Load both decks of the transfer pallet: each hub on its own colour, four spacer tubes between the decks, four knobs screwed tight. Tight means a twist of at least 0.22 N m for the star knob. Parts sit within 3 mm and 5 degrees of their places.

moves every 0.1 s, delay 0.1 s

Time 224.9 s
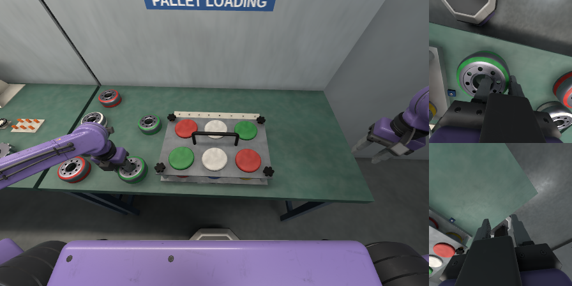C558 R618616312500600500582500443047e632586233 L412651314499600499400499499039e366570249 E500557

L500480500
hold
hold
hold
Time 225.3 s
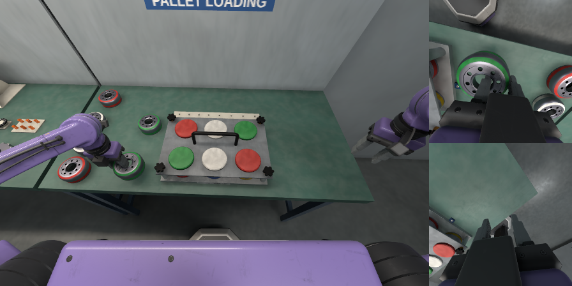C558 R618616312500600500582500443047e632586233 L412643315499600499400499499039e366571247 E500557

L501489500
L502480499
L508466500
L515457502500501499500
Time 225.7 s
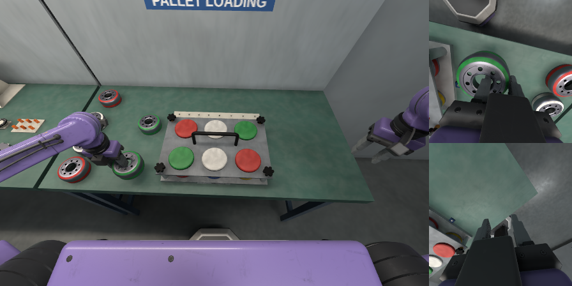C558 R618616312500600500582500443047e632586233 L412641315499600499400499499039e366571247 E500557

L527455505500503499500
L537461507500504499500
L549473509500505499500
L558485510500506499500
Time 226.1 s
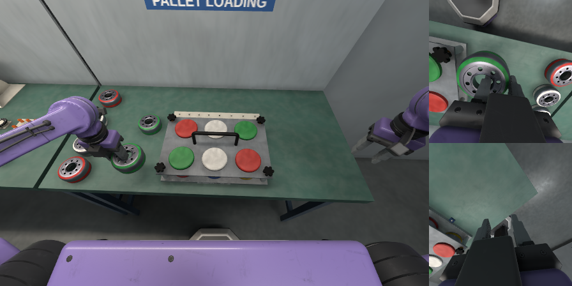C558 R618616312500600500582500443047e633586233 L419628316500600500400500501039e367566251 E500557

L564492511500507499500e526465553
L567497511500507499500
L567502510500507499500
L564506509500507499500
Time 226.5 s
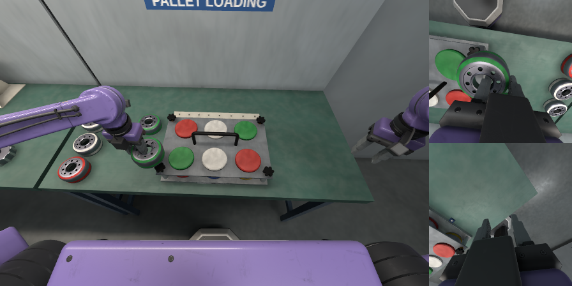C558 R618616312500600500582500443047e632586233 L438625319499600499400499508039e374554267 E500557

L555511507
L545515506501504498500
L530518504501503498500e520505524
L516520502
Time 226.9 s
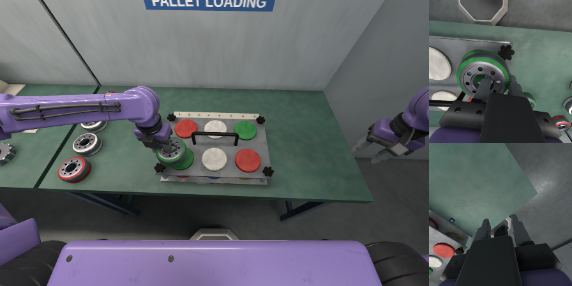C558 R618616312500600500582500443047e632586233 L456628322498600499401499514039e387548282 E500557

L506520500
L502518499
L500513499
L499510500
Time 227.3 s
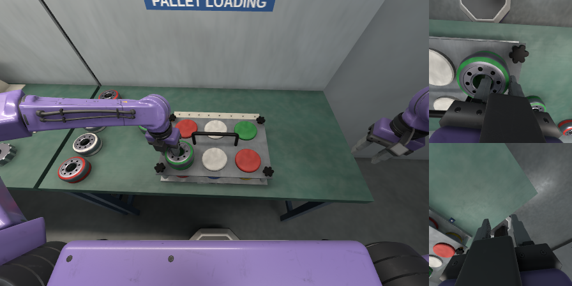C558 R618616312500600500582500443047e632586233 L460635323500600499401500516039e390551287 E500557

L499505500
hold
hold
hold
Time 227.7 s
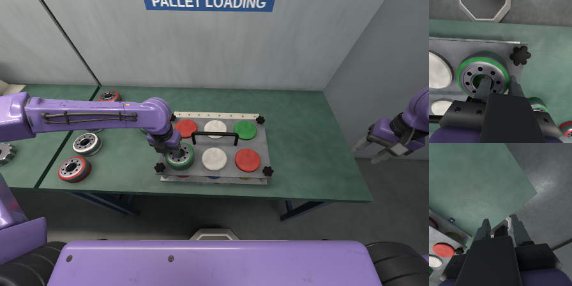C558 R618616312500600500582500443047e632586233 L460637323499600500401500516039e390552288 E500557

L499505500500500500514
hold
hold
hold
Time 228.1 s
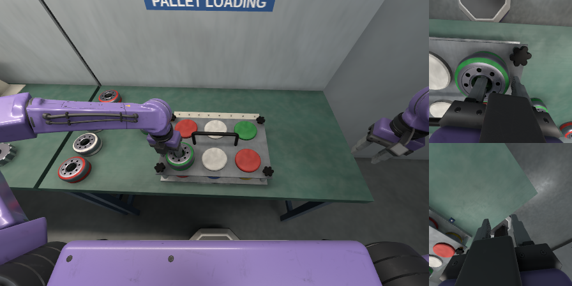C558 R618616312500600500582500443047e632586233 L460638323499600500401499516053e390552288 E500557

L500494499
L501484499
L499473500500498499500
L496465500500496499500
